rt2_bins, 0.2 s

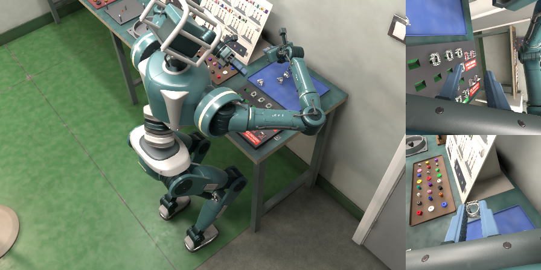R 494 2 157, 19 83 -53, 98 -18 6, 20. L 330 -24 147, 20 -87 -45, -36 -49 79, 36. Base. Camera -522 -972 1343, 34 52 -78, 79 -61 -7

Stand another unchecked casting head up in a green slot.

0 107 126 144 169 156 111 219 153 154 139 93 176 151 171 128 128 128
